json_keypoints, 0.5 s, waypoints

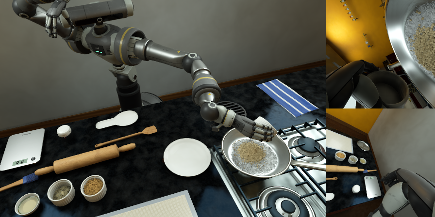R 426 72 460, 0 0 -100, 100 0 0, 81, tips 13 -10 103, 18 89 104, 3 89 105, -11 90 102, -24 88 86. L 353 901 176, -64 71 -28, -72 -69 -9, 81, tips 14 13 102, 18 -83 104, 4 -81 106, -10 -77 103, -23 -73 92. Camera 1026 904 809, -64 -41 -65, -49 87 -6
{"right": {"points": [425.8, 71.7, 579.6, 375.5, 71.7, 459.6, 476.1, 71.7, 459.6], "thumb": [12.5, -10.3, 103.3], "index": [17.8, 89.0, 104.3], "middle": [3.3, 89.5, 105.3], "ring": [-10.6, 89.9, 102.2], "little": [-23.7, 87.8, 85.8]}, "left": {"points": [430.5, 815.2, 210.3, 317.0, 865.9, 171.9, 389.5, 935.1, 180.8], "thumb": [14.4, 12.6, 102.0], "index": [17.9, -83.1, 104.4], "middle": [4.1, -80.8, 106.2], "ring": [-10.2, -77.4, 102.6], "little": [-22.7, -72.8, 91.9]}}

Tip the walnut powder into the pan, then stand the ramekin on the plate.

{"right": {"points": [425.7, 71.4, 579.6, 375.3, 71.4, 459.6, 475.9, 71.3, 459.6]}, "left": {"points": [434.0, 818.8, 229.4, 327.3, 864.6, 176.4, 384.9, 928.7, 187.0], "thumb": [9.6, -9.5, 105.0], "index": [17.2, -57.1, 105.3], "middle": [3.7, -56.9, 103.1], "ring": [-10.1, -75.4, 102.7], "little": [-22.6, -73.1, 91.9]}}
